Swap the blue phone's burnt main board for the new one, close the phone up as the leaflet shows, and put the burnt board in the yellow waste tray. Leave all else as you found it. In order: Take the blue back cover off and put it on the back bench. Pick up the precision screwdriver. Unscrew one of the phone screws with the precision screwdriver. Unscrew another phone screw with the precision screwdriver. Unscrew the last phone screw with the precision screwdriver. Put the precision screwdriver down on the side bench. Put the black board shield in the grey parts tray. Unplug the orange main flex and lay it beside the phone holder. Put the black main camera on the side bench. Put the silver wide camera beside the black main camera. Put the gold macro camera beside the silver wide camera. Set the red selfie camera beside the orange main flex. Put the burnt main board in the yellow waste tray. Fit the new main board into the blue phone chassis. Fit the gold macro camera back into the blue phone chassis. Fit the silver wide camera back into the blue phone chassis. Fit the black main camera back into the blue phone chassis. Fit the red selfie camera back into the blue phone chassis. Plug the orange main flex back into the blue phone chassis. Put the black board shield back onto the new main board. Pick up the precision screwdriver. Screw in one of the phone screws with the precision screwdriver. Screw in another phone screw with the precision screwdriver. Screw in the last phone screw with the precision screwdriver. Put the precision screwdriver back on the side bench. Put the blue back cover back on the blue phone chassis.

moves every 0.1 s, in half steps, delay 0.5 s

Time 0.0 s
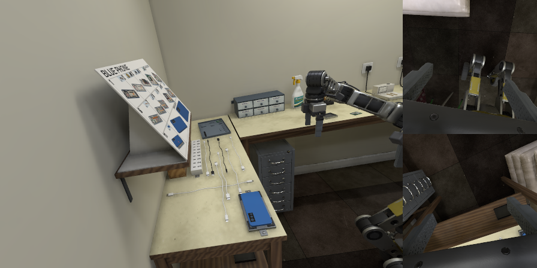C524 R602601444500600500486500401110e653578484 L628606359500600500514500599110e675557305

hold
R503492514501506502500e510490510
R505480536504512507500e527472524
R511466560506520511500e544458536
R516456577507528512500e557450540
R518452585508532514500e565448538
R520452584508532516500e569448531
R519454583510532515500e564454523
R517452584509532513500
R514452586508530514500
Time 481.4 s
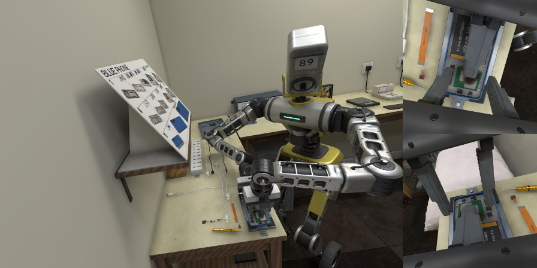C524 R527644384504547412400500495000e495620498 L527644383499598520600500505049e598595357

L499510498493500499500
L499508498
L500504500498500501500
hold
hold
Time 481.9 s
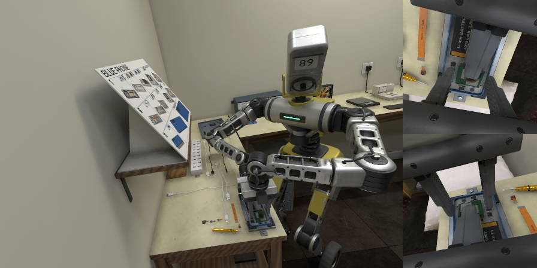C524 R527644384504547412400500495000e495620498 L527646382500600502600500505049e596593358

hold
L500502500
hold
L500504500
hold
L500504500
L498504501
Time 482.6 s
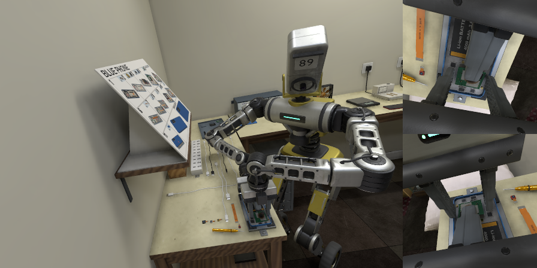C524 R527644384504547412400500495000e495620498 L527647382499600500600501505049e596593358

hold
hold
hold
hold
L500500500500500500496
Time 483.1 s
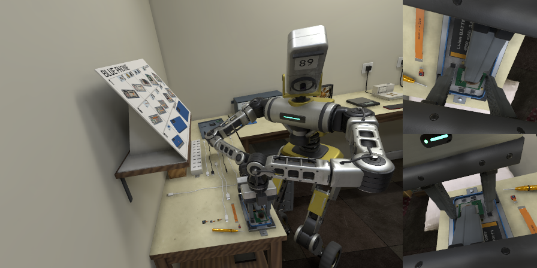C524 R527644384504547412400500495000e495620498 L527648382499600500600501505049e596594358

hold
L500500500500500500497
hold
hold
hold
hold
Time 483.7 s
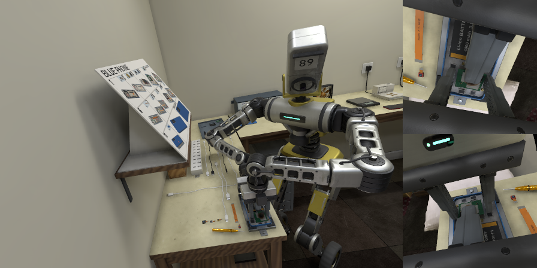C524 R527644384504547412400500495000e495620498 L527648382500600500600500505045e595594358

L497500499500500500497
L497500499500500500507
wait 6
R501500502
R500498509500500500514
R498494517500502500507 L497496499
R498492522500502500508 L497492499
R497490529502502499500 L498482501
R497488533502502499503 L501474502501496502500
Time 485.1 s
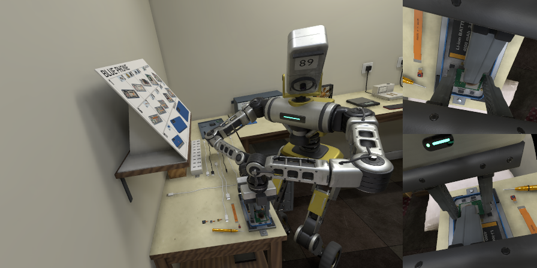C524 R527644384504547412400500495000e495620498 L527648382500600500600500505042e595594358

R496484536503504501500 L502474504500482500500
R498484535504504500503 L500480504500470500500
R501484531504504500500 L498486505500464500500
R502486526504504500500 L500488504500464500500e500490500
R501488522502504499500 L501490506500464500500
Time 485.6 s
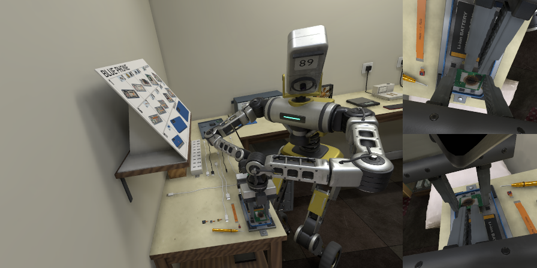C524 R527642390503547412400500497008e494619504 L527645382500600500600500505042e595592358

R502490521500504500504 L501494506500464500500
R504490520502504499500 L500496504499464498500
R503488519502504499503 L500496504497464495500
R503488519501504502500e495490507 L500496504497464495500
R505490518503504501500 L498498505497464495500
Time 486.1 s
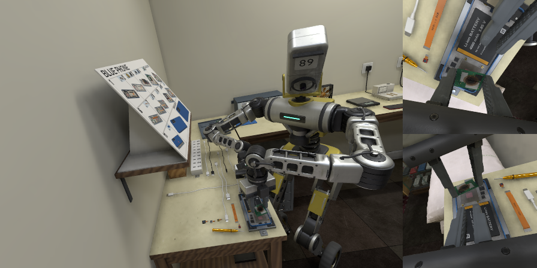C524 R527638399500550413400500500011e493616510 L527640383499600500594501534042e595590358

R504490516502504499500 L500498504497464495500e488492507
R502488517500504500505 L501498506497464495500
R503490519502504499500 L499498507497464495500
R504490516502504499500 L498496505497464495500
R505492513502504499500 L500496504497464495500
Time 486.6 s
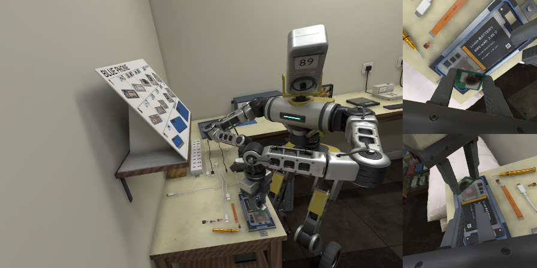C524 R527635404496551414400500504018e492614513 L527639385503600498576499565042e592590360

R504494512503504501504 L499498507498464496500
R505494513501504502500 L499498507498464496500
R503494514500504500503 L499500507497464495500
R502494512502504499500 L499500507497464495500
R502496508502504499500 L499500507497464495500
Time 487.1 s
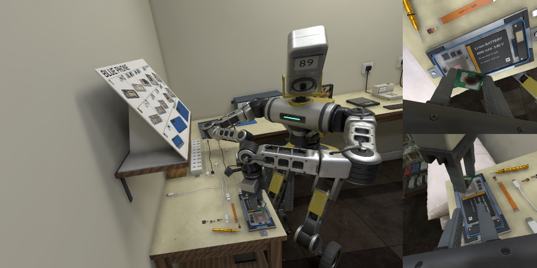C524 R529632409493552415400501508023e492614515 L527638386509600498549498587042e589589362

R503496505502504499500 L501498506497464495500e491492505
R503498505502504499504 L500498509497464495500
R502500504 L500500509500466496500
R500500500501504502503 L501502506503466494500
L501500506506464494500
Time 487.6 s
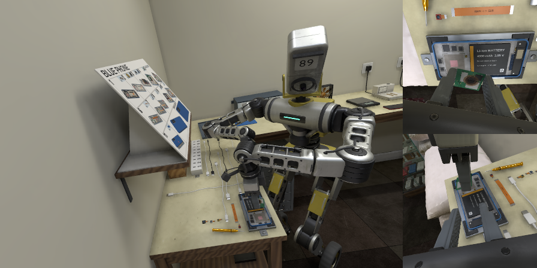C524 R529630412490553416401500512030e492613515 L527638388514599499515499599042e586589364

R502500499502502499500 L500500509506464494500
R502502499502502499500 L500500509505464493500
R499502498500502500504 L501500511505464493500
R499502498500502500500 L501500511506464494500
R499500498502502499503 L500500509504466495500
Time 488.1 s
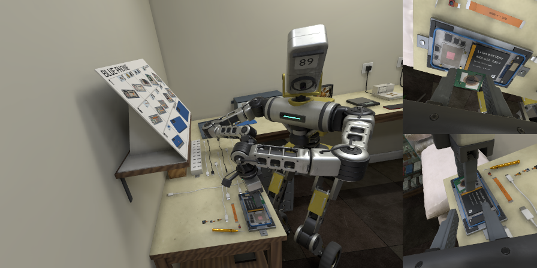C524 R530630413486554417401500516037e492613514 L527638391519598507477498597042e585589365

R498502496503502501500 L499500507504466495500
R500502496501504502500 L498500510506464494500e504500495
R499504494 L498500510506464494500
R499504494502502499505 L499498507505464493500
R501504493502502499500 L498498508505464493500
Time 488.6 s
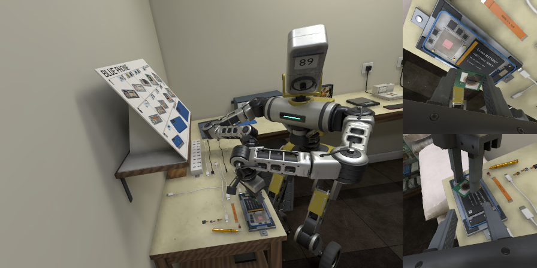C524 R530630413485555418402500518044e492614512 L527638393521596518448496585042e585591365

R500504491 L498500508506464494500
R497504490500502500500 L500500509504464495500
R497504490502502499504 L498500510504466495500
R499506489502502499500 L498502508506468494500
R499506489500502500500 L498502505506470494500
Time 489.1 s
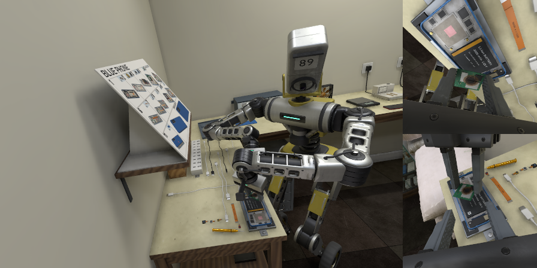C524 R530631411483556419402500520049e492615509 L527638395518594529422496562042e587592364

R497506490500502500500 L500500504504476495500
R498504492 L500500504501482497500
L499500503
R500500500500500500504 L500500500500498500500
hold
